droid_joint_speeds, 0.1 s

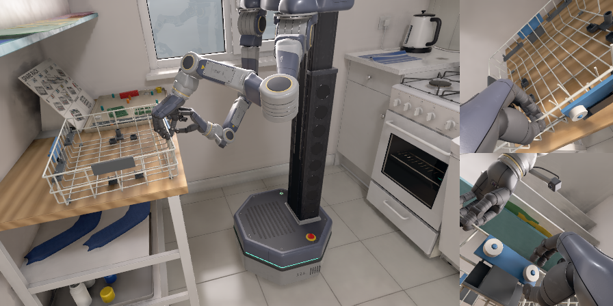R joints -40 10 -13 57 -141 -75 136, 493 57 908, 100 7 0, 0 0 100, 36, tips 15 21 124, 24 72 126, 6 72 125, -10 40 66, -21 39 59. L joints 55 70 -88 108 40 -77 58, 511 198 933, 0 0 -100, -100 -6 0, 0, tips 15 -40 124, 19 -51 125, 6 -51 124, -13 -52 122, -27 -49 109. Torso joints 579. Base. Camera 496 1066 1328, -18 -85 -50, -97 24 -6

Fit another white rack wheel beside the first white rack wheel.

[0.00, 0.00, 0.00, 0.00, 0.00, 0.00, 0.00, 0.62, 0.000, 0.000, 0.000, 0.000, 0.000, 0.000, 0.000, 0.000, 0.000, 0.000, 0.000, 0.000, 0.000, 0.000, 0.000, 0.00, 0.00, 0.00, 0.00, 0.00, 0.00, 0.00, 1.00, 0.000, 0.000, 0.000, 0.000, 0.000, 0.000, 0.000, 0.000, 0.000, 0.000, 0.000, 0.000, 0.000, 0.000, 0.000, 0.000, 0.000, 0.000, 0.00]
